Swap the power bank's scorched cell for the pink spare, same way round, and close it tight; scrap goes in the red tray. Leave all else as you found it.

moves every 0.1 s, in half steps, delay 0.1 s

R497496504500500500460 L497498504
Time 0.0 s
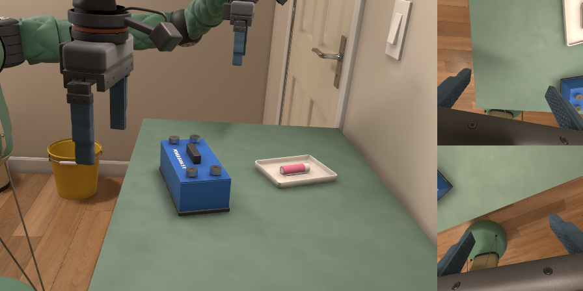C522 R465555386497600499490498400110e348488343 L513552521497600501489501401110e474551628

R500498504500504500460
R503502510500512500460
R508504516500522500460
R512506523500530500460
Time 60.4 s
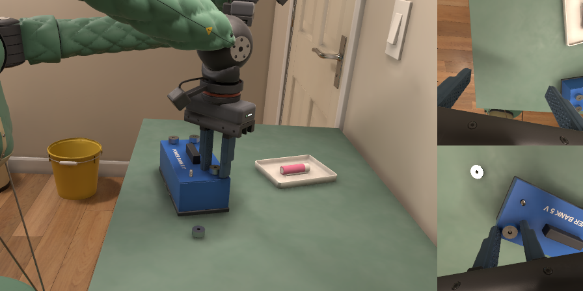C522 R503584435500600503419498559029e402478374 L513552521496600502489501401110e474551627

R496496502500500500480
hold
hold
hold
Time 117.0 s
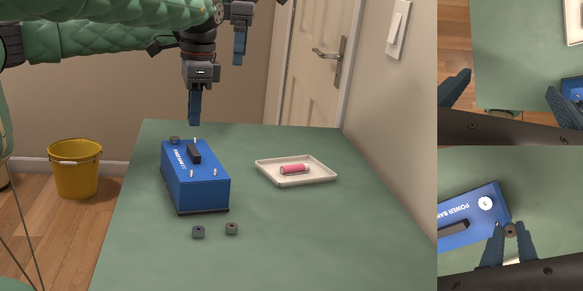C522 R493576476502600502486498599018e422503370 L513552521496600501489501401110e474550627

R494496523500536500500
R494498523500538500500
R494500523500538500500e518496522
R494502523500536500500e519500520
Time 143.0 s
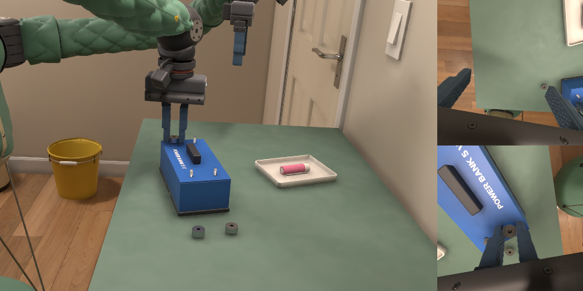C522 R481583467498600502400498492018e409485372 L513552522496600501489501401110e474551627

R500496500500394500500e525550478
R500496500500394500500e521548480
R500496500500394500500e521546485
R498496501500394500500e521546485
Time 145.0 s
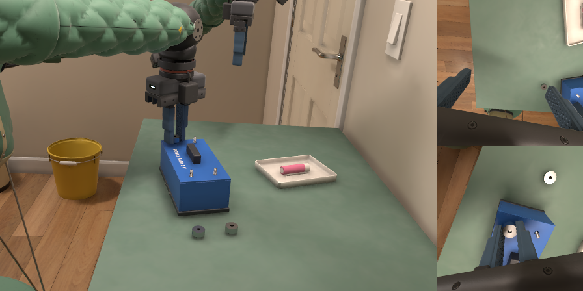C522 R485583465504600500562498578018e417516358 L513552522496600501489501401110e474550627

R496496502500392500500
R496496502500396500500
R496496502500398500500e509498509
R498496501500410500500e505478513
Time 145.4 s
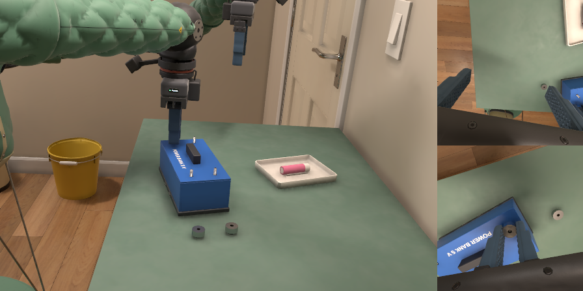C522 R484583467502600502489498599018e417516358 L513552522496600501489501401110e474551627

R498496501500430500500e500464518
R498496501500458500500e499470516
R497496499500482500500
hold
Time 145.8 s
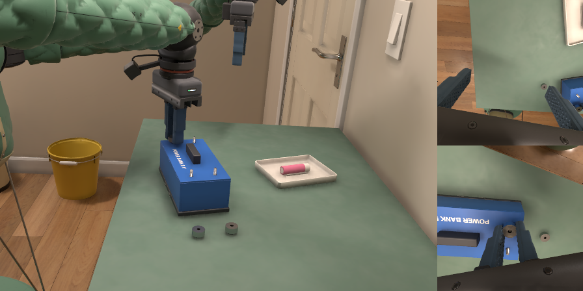C522 R483583468501600503440498580018e415510360 L513552522496600501489501401110e474551627

hold
R497496499500500500514
R498496501500500500511
hold
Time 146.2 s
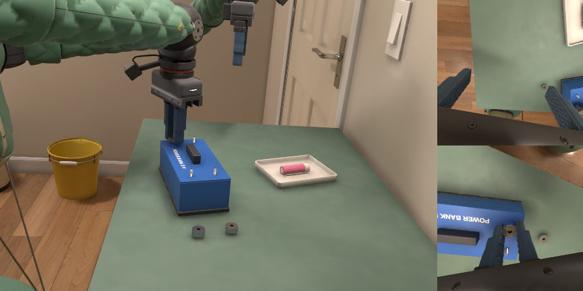C522 R483583468501600503438498579018e415509360 L513552522496600501489501401110e474551627

hold
hold
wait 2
R498498501500514500500
R498498501500536500500
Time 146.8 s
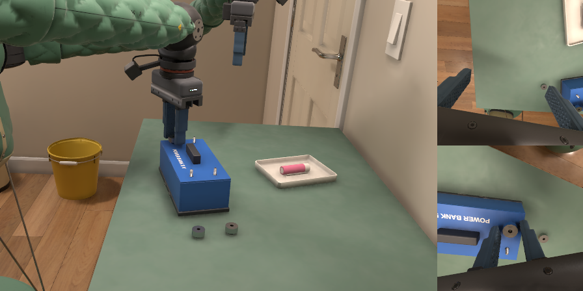C522 R483583467501600503439498579029e415509360 L513552521496600502489501401110e474551627

R498496501499564498500
R498494501499590498500e505480515
R496496502498604501500e505478515
R496498502500608500500e503474519
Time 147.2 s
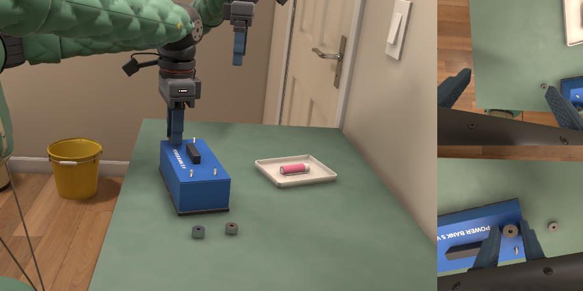C522 R484583467502600502489498599029e413503362 L513552522496600501489501401110e474550627

R499498503500604500500e501472520
R498494501500606500500e500470522
R498494501500606500500e500468522
R498496501500606500500e501468524
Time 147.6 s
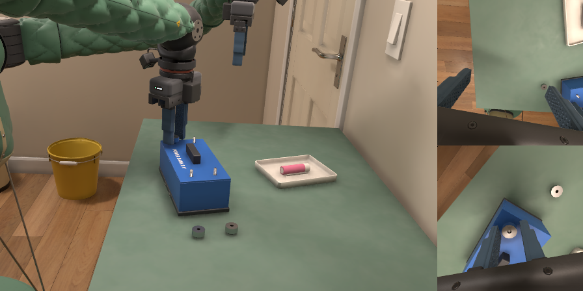C522 R485583465503600500564498577029e411495366 L513552521496600502489501401110e474551627

R498496501500604500500e503466528
R498498501500606500500e502464530
R496496502500606500500e501464533
R499496503500606500500e502462535
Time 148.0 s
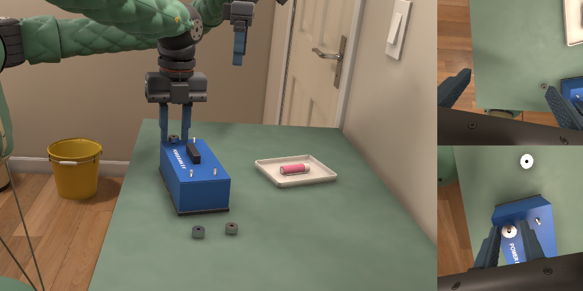C522 R484583464502600498598498518029e409489369 L513552521496600501489501401110e474550627

R499496503500606500500e502462539
R498498501498606501500e501460542
R497498499500606500500e505476529
R498496501500608500500e512494514
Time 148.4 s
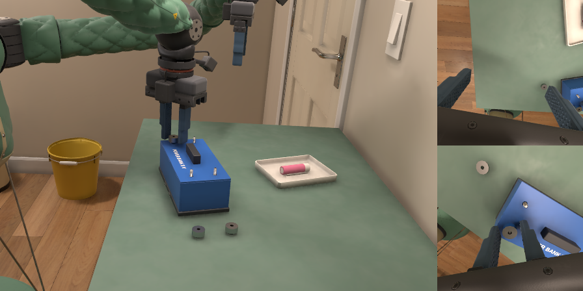C522 R483583463500600497582498442029e406479377 L513552522496600502489501401110e474551627

R498498501500604500500e516508505
R498500501500606500500e515512504
R498498501500608500500e515510504
R497496499500606500500e513508503
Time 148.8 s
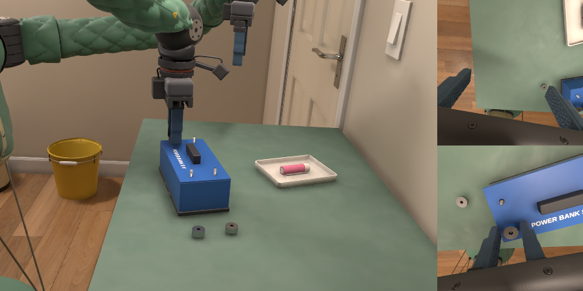C522 R481583464498600498514498401029e406477378 L513552522496600501489501401110e474551627

R498496501500608500500e513508503
R498498501500606500500e515510504
R498498501500604500500e515510504
R498496501500608500500e514508502
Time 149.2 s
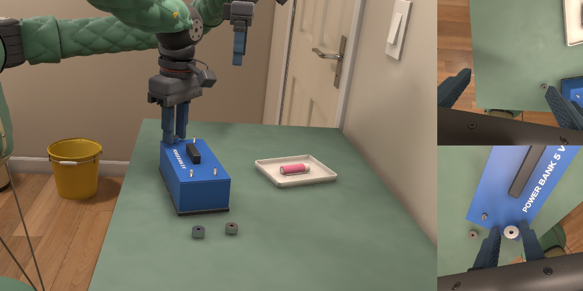C522 R481583465497600500439498421029e406477378 L513552522496600501489501401110e474551627

R497496499500606500500e514508502
R497498499500608500500e513508503
R498498501500594500500e516520496
R498498501500570500500e522536482
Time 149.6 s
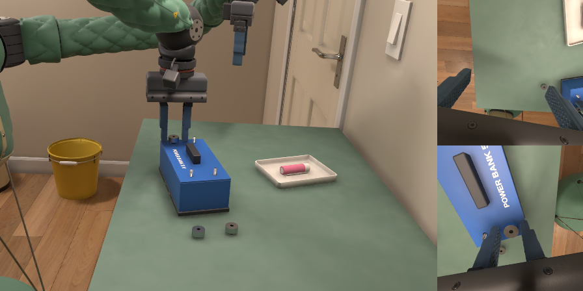C522 R481583467498600503400498498029e406478378 L513552522496600501489501401110e474551627

R498498501499544498500e522536482
R497498499499518498500
R496496502500504500500
R496496502500500500480
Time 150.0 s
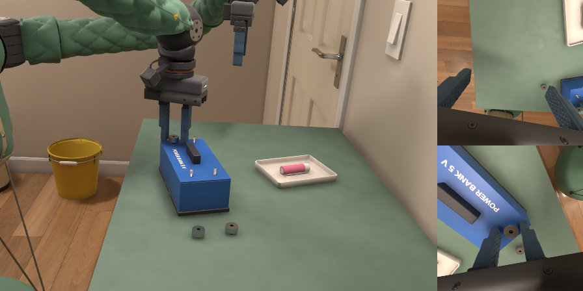C522 R482583467499600503403499525029e407481375 L513552521496600502489501401110e474551627

hold
hold
hold
hold
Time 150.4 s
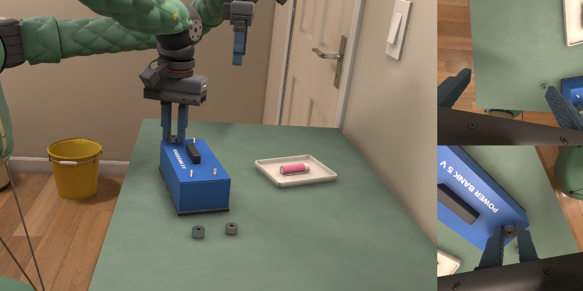C522 R482583467499600503403498525018e407481375 L513552522496600501489501401110e474551627

hold
R500496500500476500500
R500496500500450500500
R500496500500426500500e523544479
R500496500500404500500e527554473
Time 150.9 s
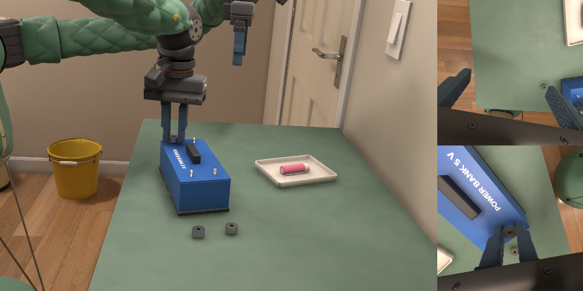C522 R481583467498600502400498508018e408483373 L513552522496600501489501401110e474551627

R500496500500394500500e526554476
R500496500500390500500e525550478
R500496500500392500500e524548481
R500496500500392500500e522548482
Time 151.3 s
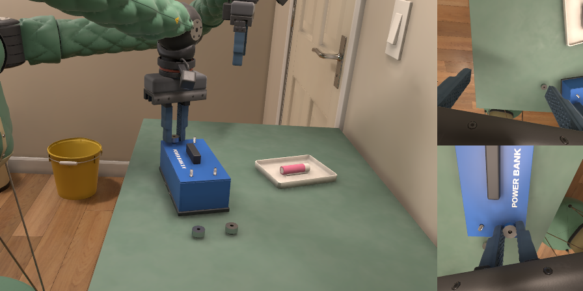C522 R480583466497600500422498438018e410493367 L513552522496600501489501401110e474551627

R500496500500392500500e521546485
R500494500500390500500e521544487
R500494500500394500500e519542488
R498494501500390500500e520542490
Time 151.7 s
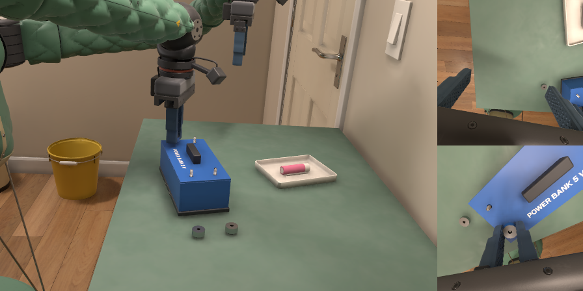C522 R481583464497600498490498401018e413501363 L513552522496600501489501401110e474551627

R498494501500392500500e518538491
R500494500500392500500e519538493
R500494500500394500500e517538494
R500494500500392500500e517536494
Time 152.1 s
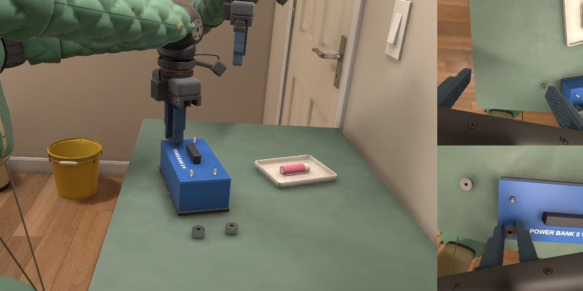C522 R482583463499600497565498424018e415508360 L513552521496600501489501401110e474551627

R500492500500392500500e517534494
R500492500500392500500e516534496
R498492501500396500500e514532497
R498492501500398500500e511512504
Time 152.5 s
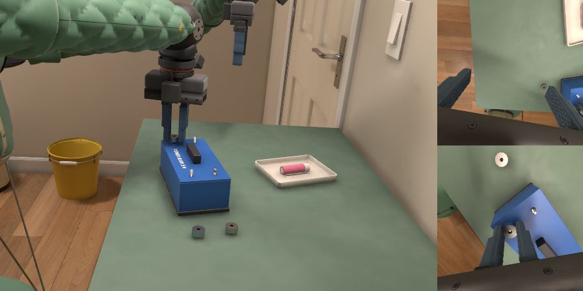C522 R484583463501600497600498495018e417515358 L513552522496600501489501401110e474551627

R498494501500398500500e508494507
R498498501500396500500e509504504
R499498503500400500500e513522500
R499496503500400500500e509508504
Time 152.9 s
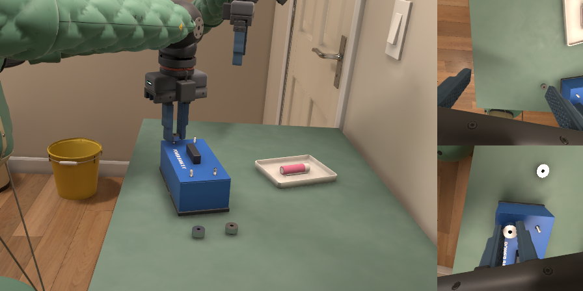C522 R485582465503600499575499566018e417515358 L513552522496600501489501401110e474550627

R498496501500396500500e505494506
R496494502499394498500e508508503
R496496502499394498500e512516501
R498498501500398500500e505498506
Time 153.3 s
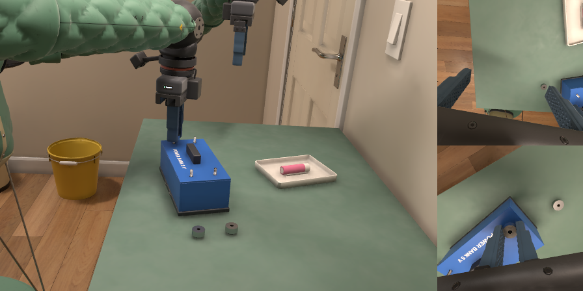C522 R485582467503600501508499600018e417516358 L513552521496600501489501401110e474551627

R500496500500410500500e501478511
R498496501500430500500e499466516
R498496501500458500500e499468516
R498496501500482500500
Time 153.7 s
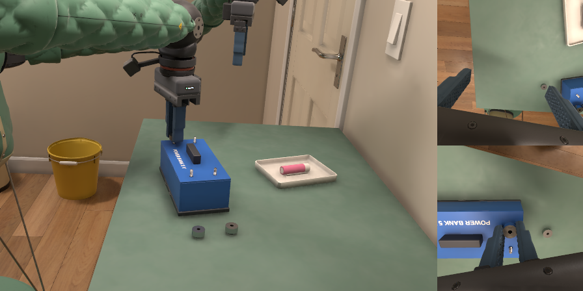C522 R483582467501600503442498581018e415509360 L513552521496600501489501401110e474551627

hold
hold
R498496501
R498490501
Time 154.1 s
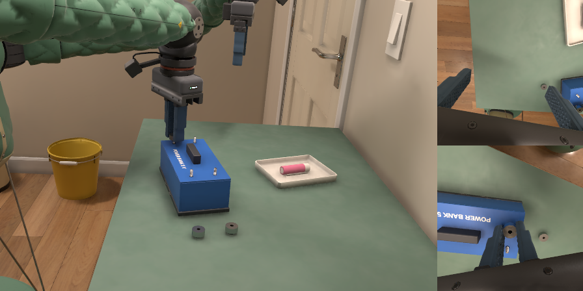C522 R483582467501600503439498579018e415509360 L513552521496600502489501401110e474551627

R497484499
R496482500
R496482502
R499484503500508500500
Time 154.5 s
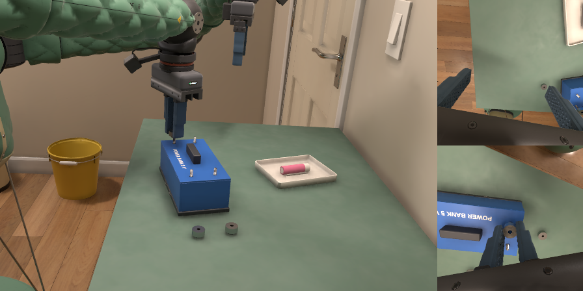C522 R483579467501600503439498579018e414507360 L513552521496600502489501401110e474551627

R499486503500516500500
R496486509500526500500
R493486517500532500500
R490490521500536500500
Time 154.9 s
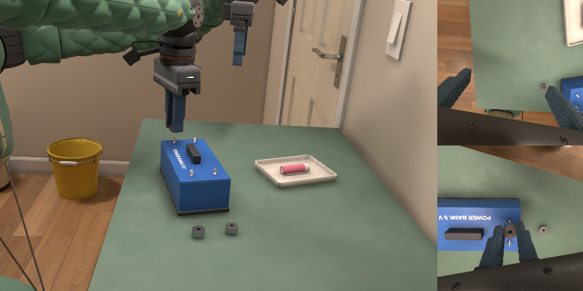C522 R483577468501600503451498587018e413505361 L513552521496600502489501401110e474551627

R491494522500536500500e516492519
R491496522500536500500e519494520
R489496523500534500500e517490521
R488496524500536500500e515486521
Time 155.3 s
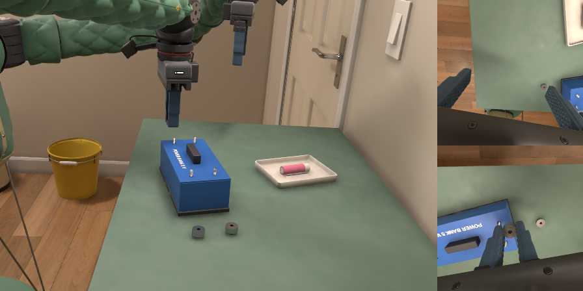C522 R482576472502600503477498597018e414502364 L513552522496600501489501401110e474551627

R488498524500536500500e515488521
R489498523500536500500e516488523
R491498522500536500500e516488523
R491500522500536500500e516488523
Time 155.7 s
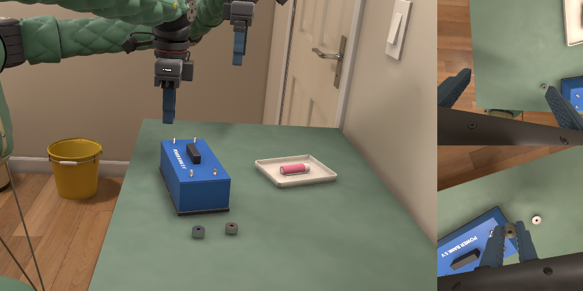C522 R481576477502600502503498600018e415497368 L513552522496600501489501401110e474551627

R490502521500536500500e516490523
R490504521500538500500e514490524
R490506521500538500500e516490523
R491510518499536498500e516492523
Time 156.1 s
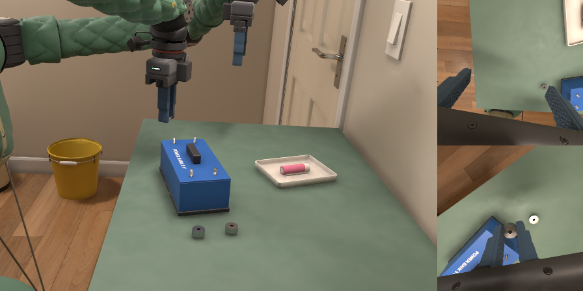C522 R479578481502600501534498594018e417492373 L513552522496600501489501401110e474551627

R494512514499536498500
R495514512500536500500
R494516510500536500500
R495520507500536500500
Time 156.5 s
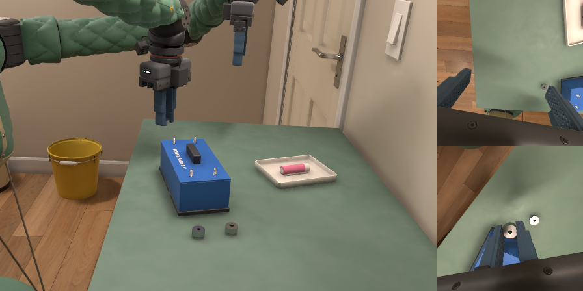C522 R478581483503600500556498583018e417490376 L513552522496600501489501401110e474551627

R495520507500536500500e520514508
R496518504500536500500e522526500
R496520500500536500500e521526498
R497518499500536500500e521520501
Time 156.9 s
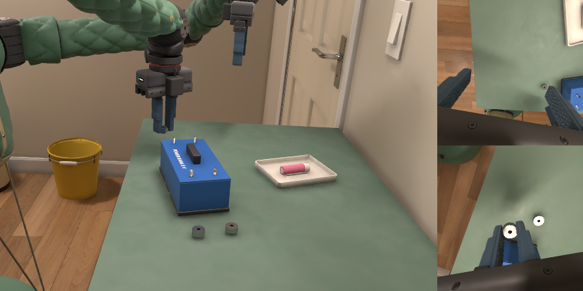C522 R478586484503600499576499565018e419490378 L513552522496600501489501401110e474551627

R498520501500536500500e521520501
R496520502500534500500e521522501
R496522502500536500500e519524502
R498520501500536500500e519524502
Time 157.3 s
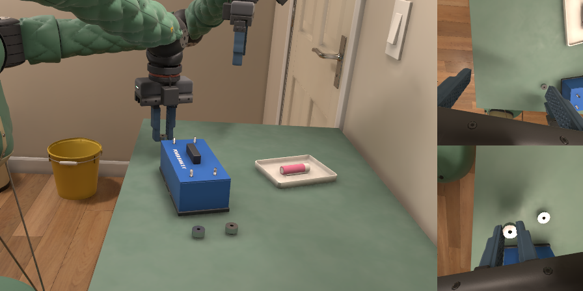C522 R477591483502600498591499542018e422493378 L513552522496600501489501401110e474550627

R500520500500536500500e519524502
R498518501500536500500e519522502
R496518502500536500500e521524501
R498516501499528498500e518520500
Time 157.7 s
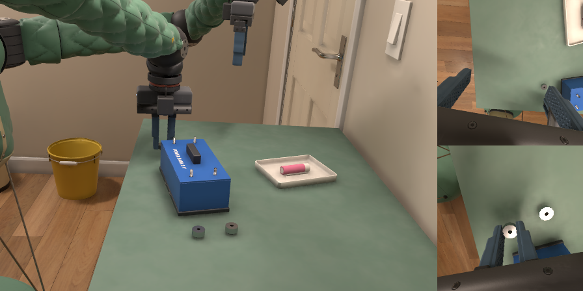C522 R477596483501600498599499516018e424496378 L513552522496600501489501401110e474551627

R497512499499520498500e514518502
R497508499500512500500
R498506501
R498504501
